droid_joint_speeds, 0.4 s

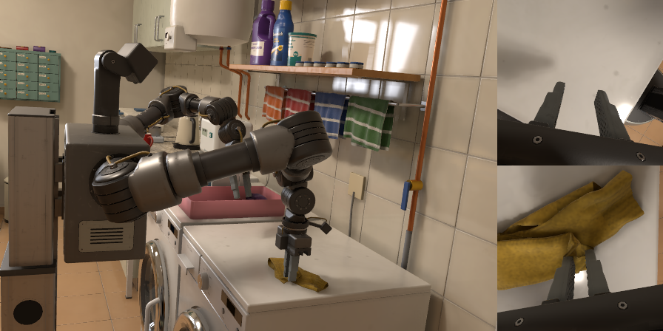R joints 114 18 -123 105 -60 16 -7, 516 -162 870, 0 0 -100, 2 -100 0, 16. L joints 120 44 -106 117 -62 19 -80, 502 200 995, 13 -35 -93, -93 -36 0, 40. Torso joints 637. Base. Camera -50 -1242 1375, 36 92 -18, 93 -35 8

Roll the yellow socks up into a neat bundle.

[0.03, 0.03, 0.00, 0.01, -0.02, 0.02, -0.02, 0.74, 0.00, 0.00, 0.00, 0.00, 0.00, 0.00, 0.00, 0.64, 0.000, 0.000, 0.000, 0.000]
